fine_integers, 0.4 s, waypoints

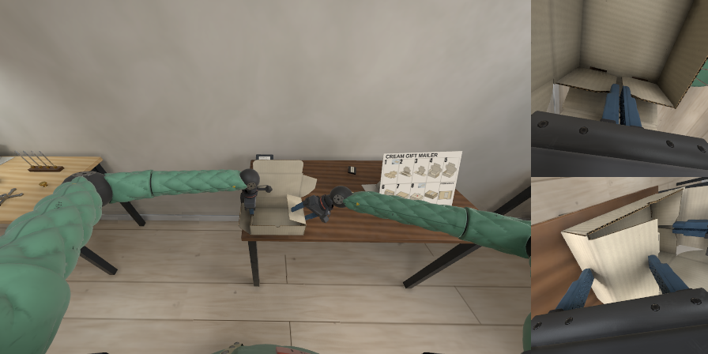R 654 -165 93, 14 68 -72, 0 73 69, 83. L 680 65 81, 0 0 -100, -100 0 0, 4. Base. Head 0 41. Camera 146 -3 778, 75 0 -67, 0 -100 0
65427,-16547,9276,845,27991,11109,8330,68021,6525,8097,-22180,22200,7,411,0,0,0,-2,7209

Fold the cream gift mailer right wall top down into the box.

65481,-16114,8217,686,28819,8670,7642,67957,6573,7551,-22176,22230,45,785,0,5,6,3,7210
